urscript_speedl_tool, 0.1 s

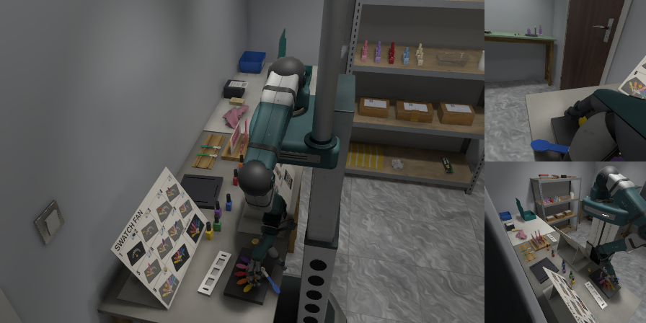R 66 1130 855, 30 83 -46, -82 -2 -57, 96, tips 15 -12 123, 21 101 126, 4 106 126. Base. Camera 1193, -2 60 80, 100 3 0

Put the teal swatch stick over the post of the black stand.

speedl(in_tool([0.019, 0.000, -0.004, 0.13, -0.28, -0.23]), a=5)
rq_move(0)
set_thumb([0.000, 0.000, 0.000])
set_index([0.000, 0.000, 0.000])
set_middle([0.000, 0.000, 0.000])
set_base([0.000, 0.000, 0.00])
